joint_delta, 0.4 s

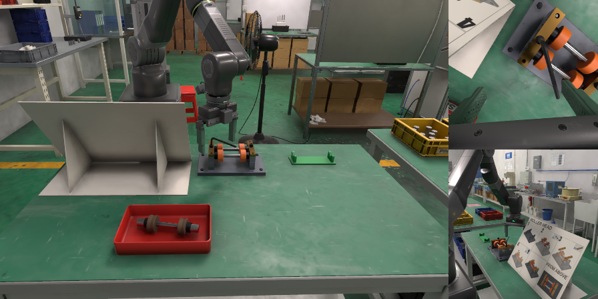R joints -32 52 78 0 50 -3, 562 238 122, 0 0 -100, -57 82 0, 110. Torso joints 532. Base. Camera 1334 144 504, -88 13 -46, 14 99 2

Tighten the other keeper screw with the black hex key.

R426503517351576654446 B500500501
